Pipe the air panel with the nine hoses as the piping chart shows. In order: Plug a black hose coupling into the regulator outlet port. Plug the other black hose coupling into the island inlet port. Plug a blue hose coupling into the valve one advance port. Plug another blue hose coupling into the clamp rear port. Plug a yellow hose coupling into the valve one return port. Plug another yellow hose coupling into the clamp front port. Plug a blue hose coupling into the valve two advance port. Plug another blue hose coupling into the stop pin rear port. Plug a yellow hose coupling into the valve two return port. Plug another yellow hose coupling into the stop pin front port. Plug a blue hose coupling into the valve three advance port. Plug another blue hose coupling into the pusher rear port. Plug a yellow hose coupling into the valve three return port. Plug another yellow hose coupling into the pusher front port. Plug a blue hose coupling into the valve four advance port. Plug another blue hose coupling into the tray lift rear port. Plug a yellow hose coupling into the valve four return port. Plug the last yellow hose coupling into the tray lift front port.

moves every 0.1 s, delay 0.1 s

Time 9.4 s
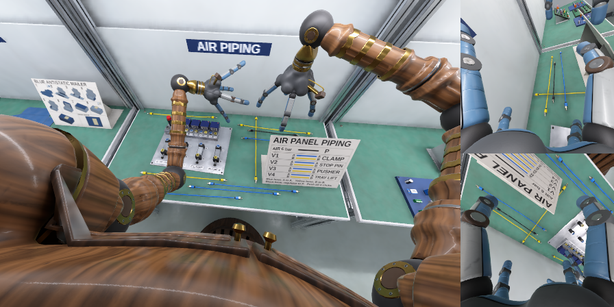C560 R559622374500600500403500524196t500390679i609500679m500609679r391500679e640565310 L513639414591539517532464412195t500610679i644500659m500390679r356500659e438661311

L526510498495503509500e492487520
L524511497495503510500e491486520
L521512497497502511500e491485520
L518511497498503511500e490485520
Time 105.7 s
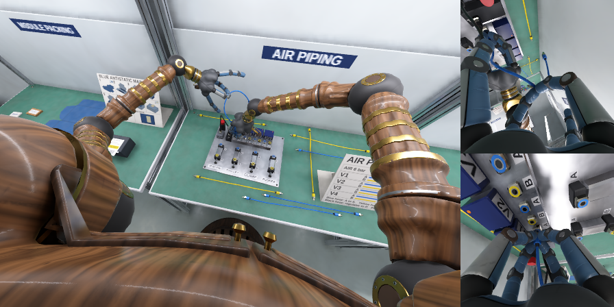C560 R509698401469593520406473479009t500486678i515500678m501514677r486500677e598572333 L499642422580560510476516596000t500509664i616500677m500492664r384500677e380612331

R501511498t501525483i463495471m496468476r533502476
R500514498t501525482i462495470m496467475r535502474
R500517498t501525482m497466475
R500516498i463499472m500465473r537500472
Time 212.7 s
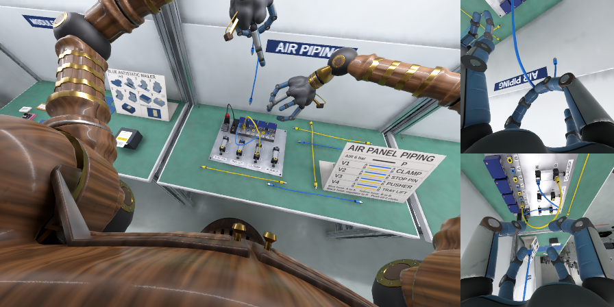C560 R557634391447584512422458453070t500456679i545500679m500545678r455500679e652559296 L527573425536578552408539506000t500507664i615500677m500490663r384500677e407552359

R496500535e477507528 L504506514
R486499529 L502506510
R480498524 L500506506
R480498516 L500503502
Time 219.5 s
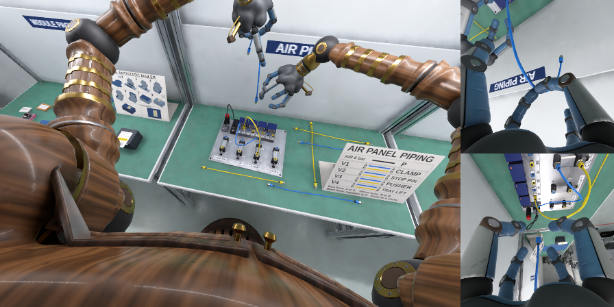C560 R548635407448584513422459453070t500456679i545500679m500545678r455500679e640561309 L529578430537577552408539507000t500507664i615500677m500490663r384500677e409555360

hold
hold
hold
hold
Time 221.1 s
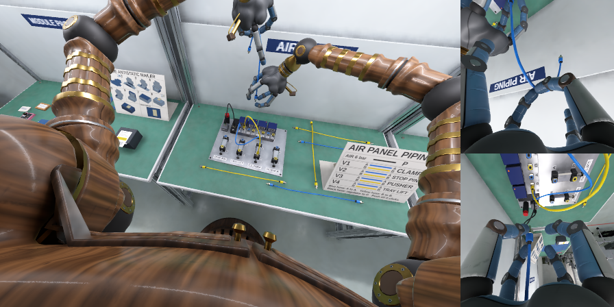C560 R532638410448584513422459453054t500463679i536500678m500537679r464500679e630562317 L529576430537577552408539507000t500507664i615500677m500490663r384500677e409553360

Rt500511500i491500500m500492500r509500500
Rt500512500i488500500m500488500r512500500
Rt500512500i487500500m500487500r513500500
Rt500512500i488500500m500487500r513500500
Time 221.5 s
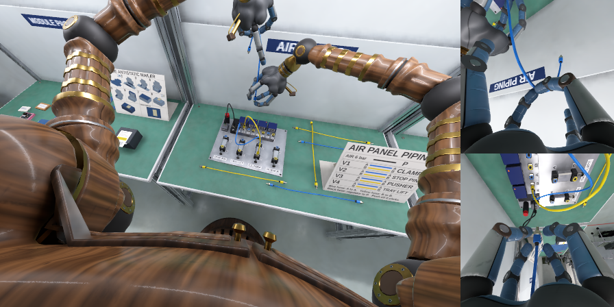C560 R532638410448584513422459453032t500476679i526500679m500527679r474500679e630562317 L529576430537577552408539507000t500507664i615500677m500490663r384500677e409553360

Rt500511500i487500500m500487500r513500500
Rt500504498i493500497m500493497r507500497
Rt500501500i498500499m500498499r503500499
Rt500505498i492500496m500492496r508500496
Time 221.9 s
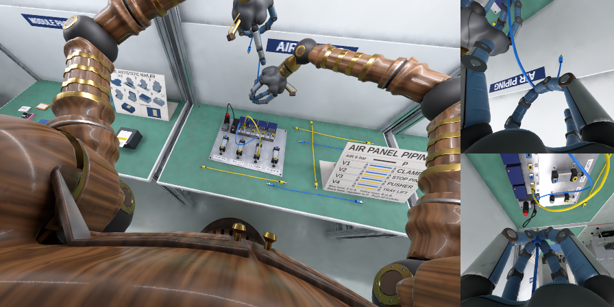C560 R532638410448584513422459453014t500484678i517500679m500518678r483499679e630562317 L529576430537577552408539507000t500507664i615500677m500490663r384500677e409553360

Rt500512494i483500491m500484492r517501491
Rt500518489i474500484m499475485r526501484
Ri474500484m499476485
Ri475499484
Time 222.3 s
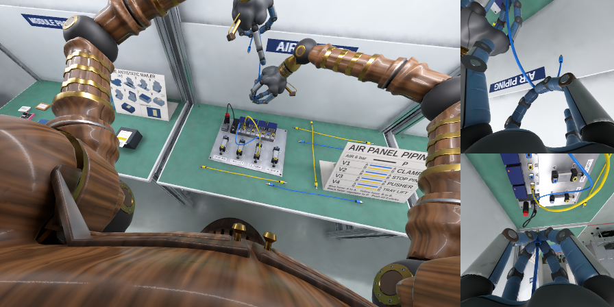C560 R532638410448584513422459453009t500487678i515501678m501515678r486499678e630562317 L529576430537577552408539507000t500507664i615500677m500490663r384500677e409553360

hold
hold
Ri476498485m498477486
hold
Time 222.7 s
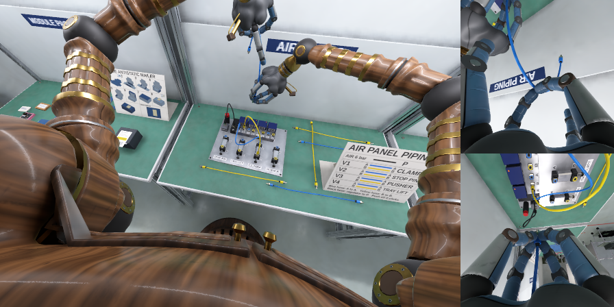C560 R532638410448584513422459453009t500486678i515500678m501515678r486499678e630562317 L529576430537577552408539507000t500507664i615500677m500490663r384500677e409553360

hold
R500505500500502499500 L499507500502504500500
R500512501499503498500 L498515501503508500500
R499520502499504497500r523501486 L496524503504512500500
R500524504500506496500e490504508 L496530504506515499500
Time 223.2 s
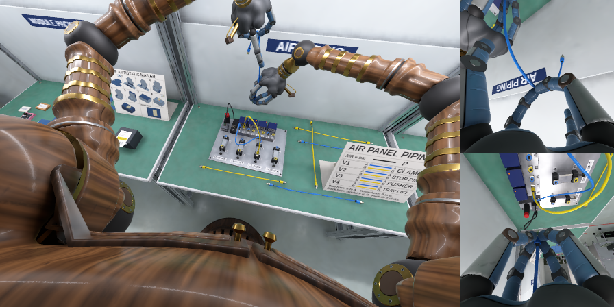C560 R532642411450585513420460456009t500486678i515500678m501515678r486499678e628564319 L528581431541576551409539515000t500507664i615500677m500490663r384500677e406560359

R500526504500506495500e488502509 L496534505507516499500
R500526503500506495500e488503509 L496533505507517499500
R500527502500507496500e487506509 L497533504506517499500e494522496
R501526503500507496500e486507509 L497533504506517499500e491534492
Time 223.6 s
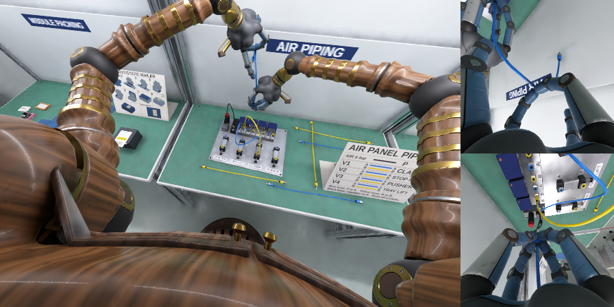C561 R533655413457589517413465464009t500486678i515500678m501515678r486499678e624564321 L527596434554571546417537541000t500507664i615500677m500490664r384500677e399573356

R500527502500506496500i476497485m498478487r522502486e485508509 L496533504507517498500e493541491
R500527502500505496500e485510509 L496535503506517499500e497537492
R500526501500505496500e486510508 L496533502507516499500e498530492
R501527499500505496500e487512507 L496534500507516499500
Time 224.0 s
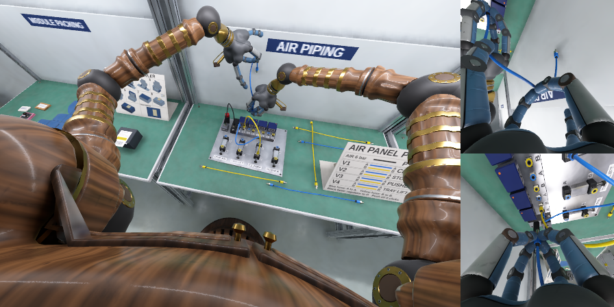C560 R532667415464591520409470472009t500486678i515500678m501515678r486499678e619567324 L526611436565566537431532565000t500507664i615500677m500489664r384500677e396588351

R500526498500504497500e488514506 L496533499506517499500
R499527497500503498500e487513506 L496533499506517499500
R500527496 L496533498507516499500
R499526494500501499500t500515491i476500485m499477486r523501485 L496533496507515500500
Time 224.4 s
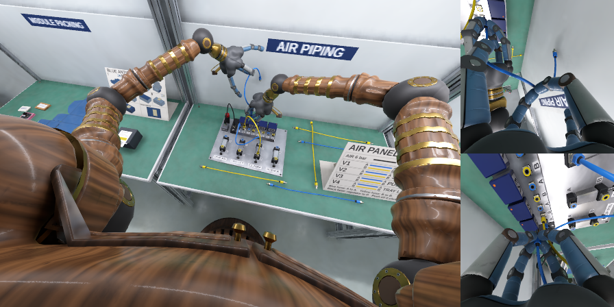C560 R532681415468592521406473477009t500486678i515500678m501515678r486499678e615572326 L524627436574562525451526583000t500506664i615500677m499489664r384500677e396601348

R500524493500501499500 L496529495505514500500
R500519495 L497524495504512500500
R500515496e494512502 L498519496504510500500
R500511497 L499514498503507500500
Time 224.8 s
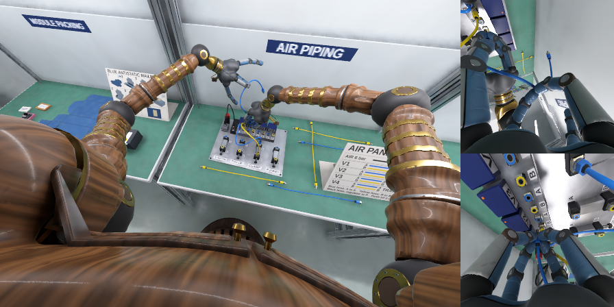C560 R532691413469593521406474478009t500486678i515500679m501515678r486499678e613578326 L523639434578560514469519593000t500506664i615500677m499489664r384500677e399610345

R500507498r523501486 L499509499502505500500e508504503
R500505498 L500505498502504500500e507501503
L501502498e506500503
hold
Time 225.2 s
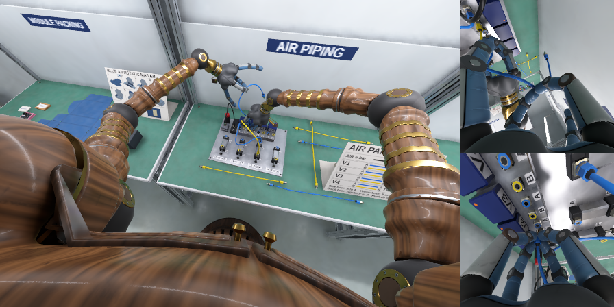C561 R532694413469593522406474478009t500486678i515500679m501515678r486499678e613578326 L522643434580560510476516596000t500506664i615500677m499489664r384500677e400611345

hold
hold
hold
hold
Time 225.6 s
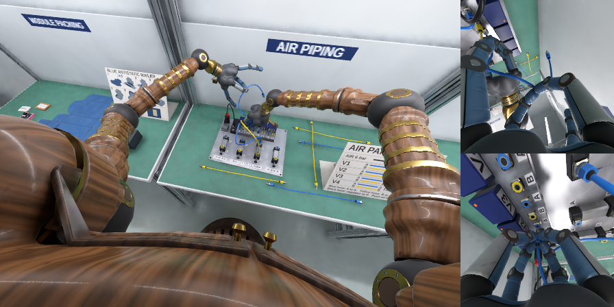C560 R532694413469593522406474478009t500486678i515500679m501515678r486499678e613578326 L522643434579560510476516596000t500506664i615500677m499489664r384500677e400610346

hold
hold
hold
hold
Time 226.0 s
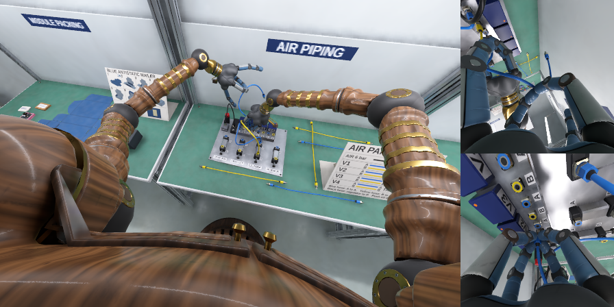C560 R532694413469593522406474478009t500486678i515500679m501515678r486499678e613578326 L522643434579560510476516596000t500506664i615500677m499489664r384500677e400610346

hold
R501502499500500501500
R501505499500500502500
R501506498
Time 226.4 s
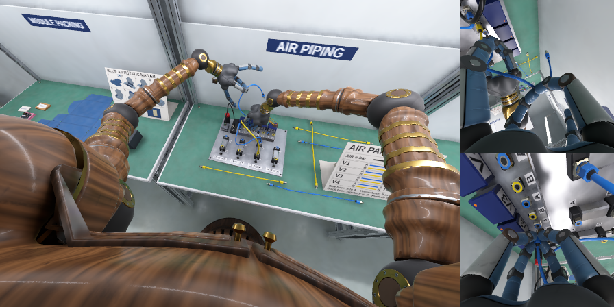C560 R532695413469593521406473478009t500486678i515500679m501515678r486499678e613580326 L522643434579560510476516596000t500506664i615500677m499489664r384500677e400610346

R501506498
R501505498
R501505498
hold
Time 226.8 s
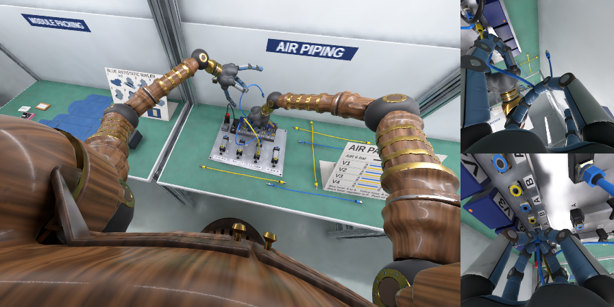C560 R532697413468592521406473478009t500486678i515500678m501515678r486499678e613582326 L522643434579560510476516596000t500506664i615500677m499489664r384500677e400610346

hold
hold
hold
hold
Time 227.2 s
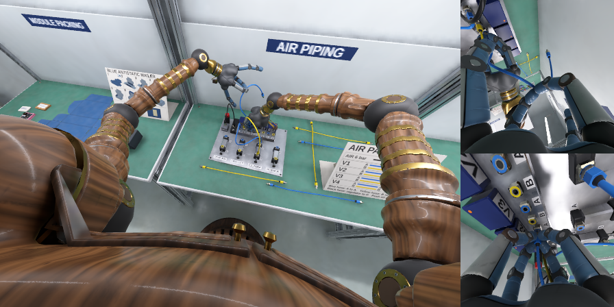C560 R532698413468592522406473478009t500486678i515501678m501515678r486499678e613583326 L522643434579560510476516596000t500506664i615500677m499489664r384500677e400610346

hold
hold
hold
R500506499t500518489i473499482m499474483r526501482
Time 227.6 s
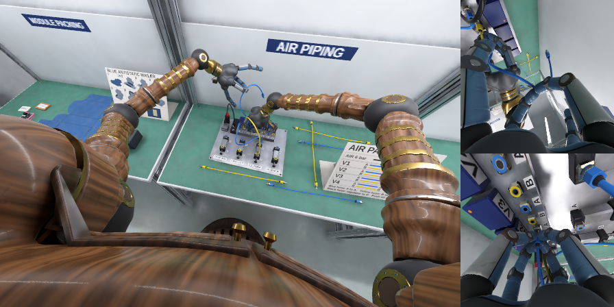C560 R532698413468592522406473478009t500486678i515501678m501515678r486499678e613583326 L522643434579560510476516596000t500506664i615500677m499489664r384500677e400610346

R500511499t500525483i463499472m499464473r536501472
R501515498t500526482i461499470m499462471r538501470e492513502
R500518498t500526482
R500515498
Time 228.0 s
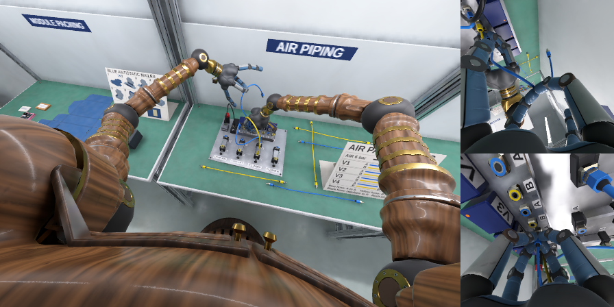C560 R532700414468592522406472478007t500489677i514503677m502516678r487500677e612584327 L522642435579560510476516596000t500506664i615500677m499489664r384500677e400610347

R500511498
R499506498
R499502498
R499501498
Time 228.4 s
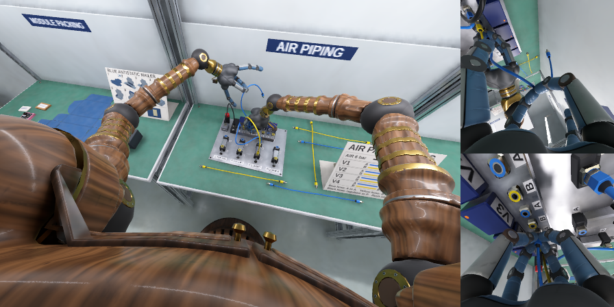C560 R532700413468592521406473478008t500489677i514503678m502516678r487500677e612584326 L522643434579560510476516596000t500506664i615500677m499489664r384500677e401610346

hold
L500498498
hold
hold
